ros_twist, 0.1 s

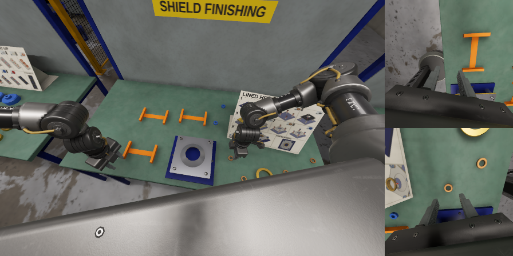R 347 -276 93, 0 0 -100, -98 18 0, 50. L 362 278 192, 0 0 -100, 82 -57 0, 42. Base. Head -10 58. Camera 118 -14 772, 52 -9 -85, -17 -98 0

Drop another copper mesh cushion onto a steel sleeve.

right_twist: {linear: {x: -0.002, y: -0.005, z: -0.015}, angular: {x: 0.00, y: 0.00, z: 0.00}}
right_gripper: {position: 0.050}
left_twist: {linear: {x: 0.000, y: 0.000, z: 0.000}, angular: {x: 0.00, y: 0.00, z: 0.00}}
left_gripper: {position: 0.042}
cmd_vel: {linear: {x: 0.000, y: 0.000}, angular: {z: 0.00}}
head: {pan: 0.00, tilt: 0.00}
